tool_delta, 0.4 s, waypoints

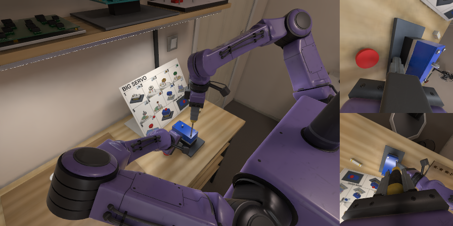R 100 426 455, 0 100 1, -20 1 -98, 30. L 49 634 459, 42 77 48, 52 -64 57, 0. Base. Camera 1523, 0 68 73, 100 -1 0

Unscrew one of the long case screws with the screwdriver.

R499500503499500370490 L500497503501500500501 B500500500
